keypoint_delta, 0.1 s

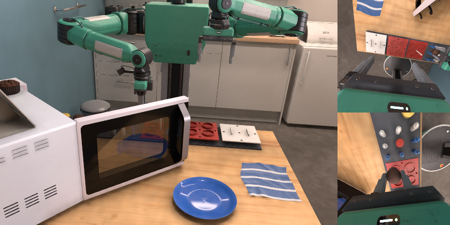R -93 492 1165, 0 100 1, 8 -1 100, 40. L 192 275 1147, 0 100 0, -100 0 9, 110. Base. Camera 634, 2 41 91, 100 -4 0

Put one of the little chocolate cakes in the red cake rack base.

R550489497501499504500499495 L500500500501500500501500500 B500500500
